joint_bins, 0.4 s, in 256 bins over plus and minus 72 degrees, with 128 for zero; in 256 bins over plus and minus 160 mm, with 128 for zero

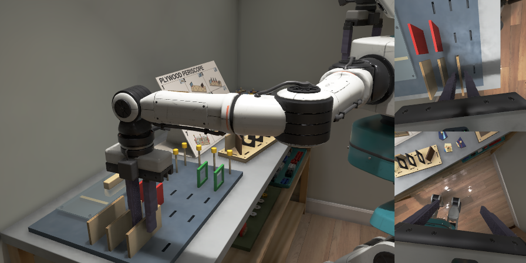R joints 112 40 -69 110 -59 115 -99, 336 -163 295, 0 0 -100, 0 -100 0, 128. L joints 88 120 -89 84 -89 89 -91, 143 712 59, 0 0 -100, -81 -58 0, 24. Torso joints 250. Base. Camera -465 907 483, 83 -45 -34, -48 -88 -2

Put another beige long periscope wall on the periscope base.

128 128 128 128 128 128 128 255 128 129 128 129 128 127 128 0 128 128 128 128
